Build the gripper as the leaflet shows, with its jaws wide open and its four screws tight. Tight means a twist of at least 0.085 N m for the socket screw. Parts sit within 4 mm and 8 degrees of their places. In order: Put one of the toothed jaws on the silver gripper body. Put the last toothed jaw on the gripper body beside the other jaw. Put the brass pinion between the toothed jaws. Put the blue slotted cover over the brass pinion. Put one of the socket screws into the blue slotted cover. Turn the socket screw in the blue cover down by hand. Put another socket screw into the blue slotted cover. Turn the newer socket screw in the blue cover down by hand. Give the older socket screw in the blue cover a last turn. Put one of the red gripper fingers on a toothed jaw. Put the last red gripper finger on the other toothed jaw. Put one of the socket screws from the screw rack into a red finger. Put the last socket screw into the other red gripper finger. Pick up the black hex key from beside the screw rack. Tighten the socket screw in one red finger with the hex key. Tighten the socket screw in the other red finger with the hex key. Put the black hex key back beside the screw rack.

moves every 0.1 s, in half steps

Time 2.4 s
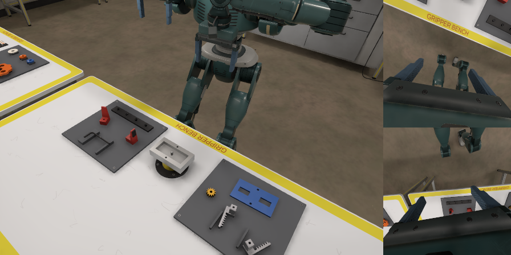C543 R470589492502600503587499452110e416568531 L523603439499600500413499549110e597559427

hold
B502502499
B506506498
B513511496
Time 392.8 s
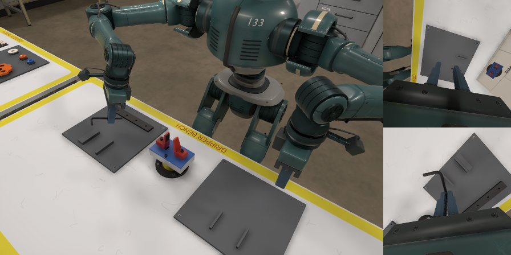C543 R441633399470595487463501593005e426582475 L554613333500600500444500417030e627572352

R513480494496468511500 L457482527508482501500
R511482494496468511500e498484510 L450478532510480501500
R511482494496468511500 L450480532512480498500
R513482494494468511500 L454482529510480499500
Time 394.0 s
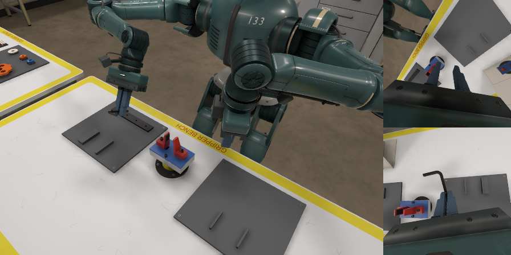C543 R452622395476581446410502543005e424579485 L521600352496597522488522403030e599565346

R515486494489470508500 L450482532510478501500
R517486493489470508500 L450482532510478501500
R519488493487468506500 L452480529510480501500
R519488493486468504500 L452480529510480501500
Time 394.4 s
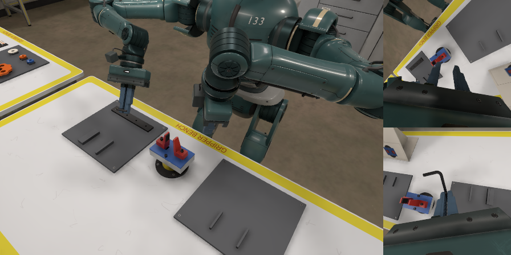C543 R456619393486574435402500521005e424580491 L511596358492595529503529404030e590564346

R519490493486470502500 L450478532510480501500e461484510
R521490493486470500500e502500528 L446478532510480501500
R521490493486470498500 L448478530510478499500e459488510
R521490495486468498500e502498528 L450480530510478501500
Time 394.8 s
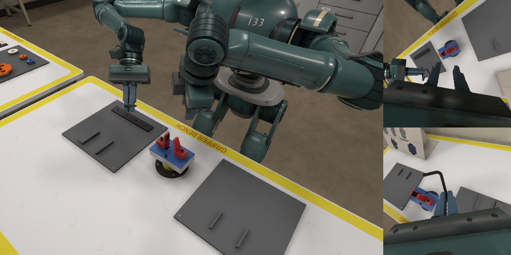C543 R460617392499568427400501502005e424581497 L501592364488593534516535408030e582560348

R521496495485468496500 L448484530512480500500
R519490495485470496500 L446478530510480501500
R522494497485470496500 L448480532510478499500
R522496497486470498500 L450482530510480501500
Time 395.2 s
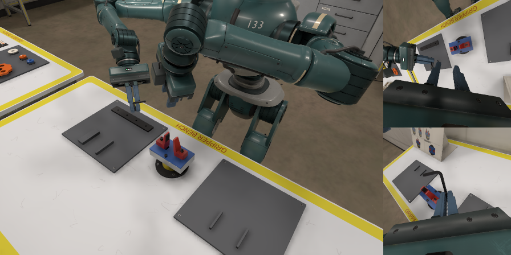C543 R465616391521558422403502475005e425582502 L488588371482590539532543416030e573559350

R522496497486470498500 L452486529510482501500
R522494497485470496500 L456490531508482501500
R520494497486472498500 L462500530506484501500
R516494498488476498500 L466510529506488499500
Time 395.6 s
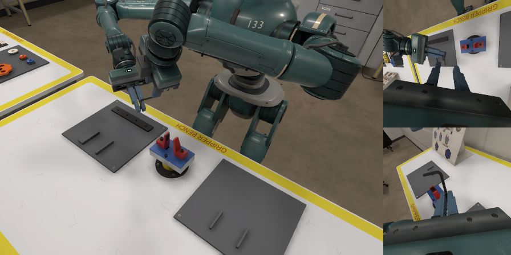C543 R470615390539550422410500455005e425584503 L479586377477588542542548423030e566559353

R512496498492482499500 L474526528504492499500
R508496501494490499500 L478536528e488508502
L483540525
R500500502500498500500 L489538520
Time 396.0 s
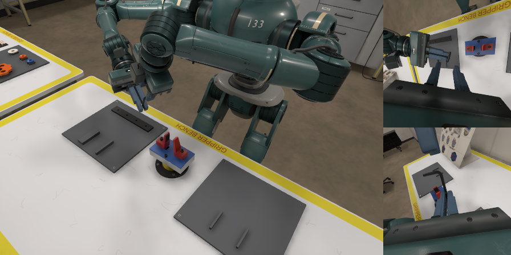C543 R471614390544546423414499450005e425584504 L475594383476587543544549425030e563560354

R500502500 L494528513
L497518507
L499508504
hold
